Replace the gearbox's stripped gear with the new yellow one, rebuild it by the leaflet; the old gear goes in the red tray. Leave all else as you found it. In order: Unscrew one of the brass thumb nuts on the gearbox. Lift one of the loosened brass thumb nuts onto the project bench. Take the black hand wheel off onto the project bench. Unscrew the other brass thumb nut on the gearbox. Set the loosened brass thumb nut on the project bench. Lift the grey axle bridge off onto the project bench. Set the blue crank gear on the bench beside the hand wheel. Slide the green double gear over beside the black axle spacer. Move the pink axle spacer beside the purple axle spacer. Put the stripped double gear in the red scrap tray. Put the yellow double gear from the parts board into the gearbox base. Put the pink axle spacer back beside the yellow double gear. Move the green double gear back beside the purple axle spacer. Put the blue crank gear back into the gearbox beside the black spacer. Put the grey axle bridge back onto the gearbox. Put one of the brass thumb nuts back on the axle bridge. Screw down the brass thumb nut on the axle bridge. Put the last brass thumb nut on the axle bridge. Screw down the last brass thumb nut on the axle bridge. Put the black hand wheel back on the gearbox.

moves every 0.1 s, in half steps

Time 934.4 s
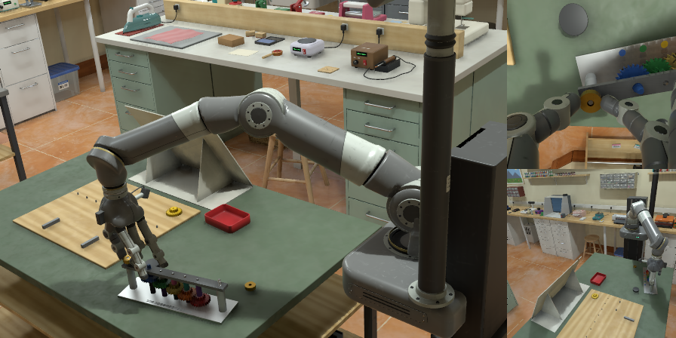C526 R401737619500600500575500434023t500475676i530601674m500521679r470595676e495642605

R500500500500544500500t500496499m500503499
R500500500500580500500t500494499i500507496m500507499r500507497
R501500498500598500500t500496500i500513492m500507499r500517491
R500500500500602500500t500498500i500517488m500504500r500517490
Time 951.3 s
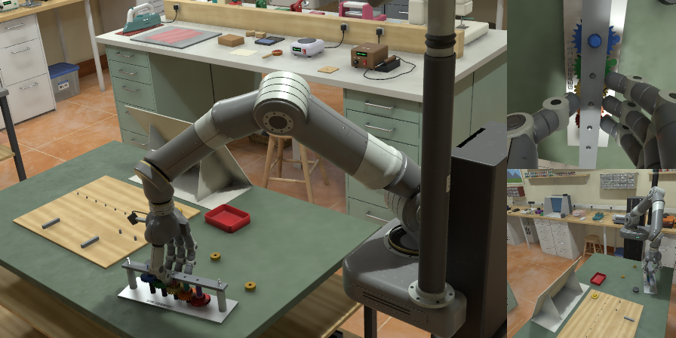C526 R430742604500600500546500589025t500475676i530523678m500523678r470522678e505622564

Rt500501500i500496500m500496500r500501500
Rt500499500i500496500m500500501r500501500
Rt500504499i500499500m500499500r500498499
R500494500t500512496i500497498m500496498r500493498
R500480500t500519493i500493497m500492497r500490497
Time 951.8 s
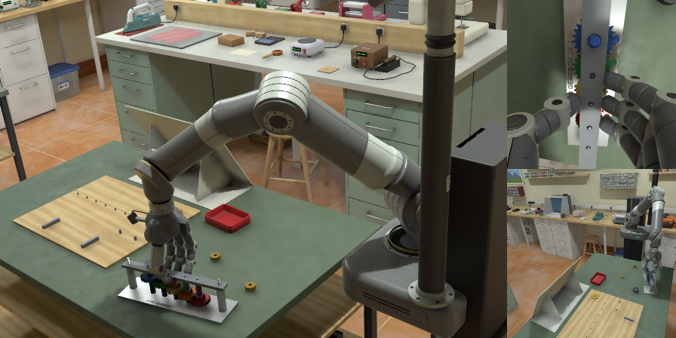C526 R430741604500600500546500589022t500476675i530521678m500521678r470521678e505622564

R499466502t500518493i500491497m500491497r500490497
R502462501r500489497
R503464503500502500500
R508470507500504500500m500491497
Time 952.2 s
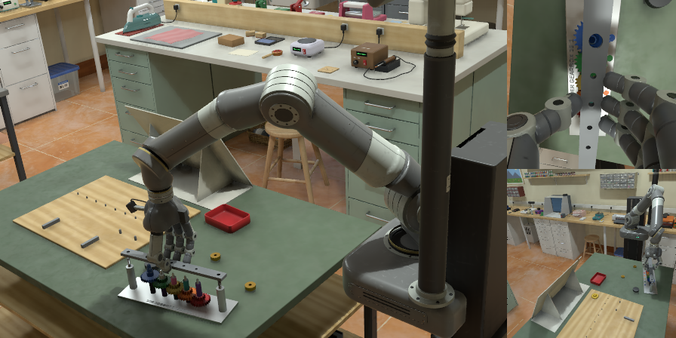C526 R431733605500600500547500588021t500477675i530521677m500521678r470521678e508619564

R517478512500506500500
R527484518500510500500
R541488529500518500500
R559492544500526500500
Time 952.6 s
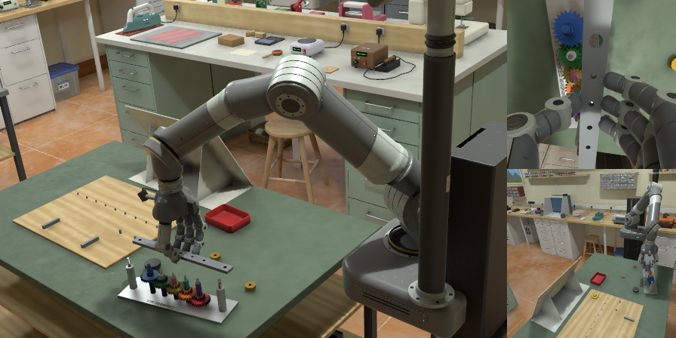C526 R438730610500600500556500583021t500477675i530521677m500521678r470521678e512615565

R574498556498532499500
R580498560498534499500
R580504560501534498500
R579516558501532498500
